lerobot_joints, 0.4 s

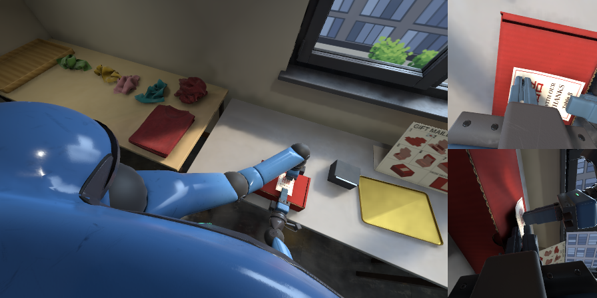R joints -32 -23 92 81 31 -161, 448 -119 862, 98 1 -22, 22 0 98, 7. L joints -34 34 53 7 -82 -56, 537 -128 858, 1 -16 -99, -100 -1 -1, 3. Torso joints 744. Base. Camera 91 30 1656, 48 23 -85, 43 -90 0
{"right_j1.pos": -32.3, "right_j2.pos": -22.7, "right_j3.pos": 91.9, "right_j4.pos": 80.5, "right_j5.pos": 31.4, "right_j6.pos": -161.0, "right_grip.pos": 7, "left_j1.pos": -34.1, "left_j2.pos": 34.4, "left_j3.pos": 53.0, "left_j4.pos": 7.2, "left_j5.pos": -82.0, "left_j6.pos": -56.0, "left_grip.pos": 3, "t1.pos": 744.2, "forward.pos": 0.0, "left.pos": 0.0, "turn_left.pos": 0.0}

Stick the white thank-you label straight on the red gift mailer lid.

{"right_j1.pos": -35.7, "right_j2.pos": -25.6, "right_j3.pos": 95.3, "right_j4.pos": 83.2, "right_j5.pos": 34.5, "right_j6.pos": -162.7, "right_grip.pos": 9, "left_j1.pos": -34.1, "left_j2.pos": 34.5, "left_j3.pos": 52.3, "left_j4.pos": 7.4, "left_j5.pos": -81.5, "left_j6.pos": -56.1, "left_grip.pos": 7, "t1.pos": 744.0, "forward.pos": 0.0, "left.pos": 0.0, "turn_left.pos": 0.0}
